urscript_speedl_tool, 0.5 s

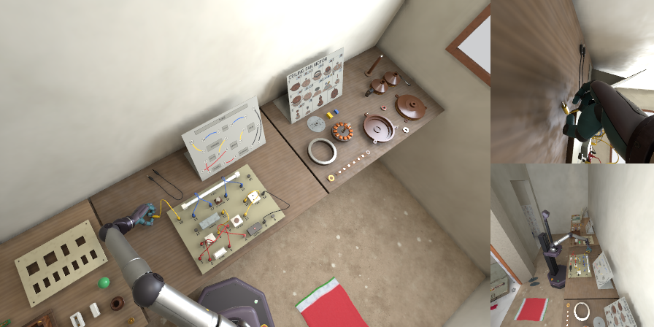R -315 1304 279, 67 74 -3, 5 0 100, 13, tips 17 27 106, 17 66 108, 6 44 74, -10 40 66, -21 39 60. Base. Camera 1323, 8 91 40, 100 -9 0

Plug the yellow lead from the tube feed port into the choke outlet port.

speedl(in_tool([-0.001, -0.005, 0.015, -0.03, 0.00, -0.04]), a=5)
rq_move(221)
set_thumb([0.000, 0.000, 0.000])
set_index([0.000, 0.000, 0.000])
set_middle([0.000, 0.000, 0.000])
set_ring([0.000, 0.000, 0.000])
set_little([0.000, 0.000, 0.000])
set_base([0.000, 0.000, 0.000])
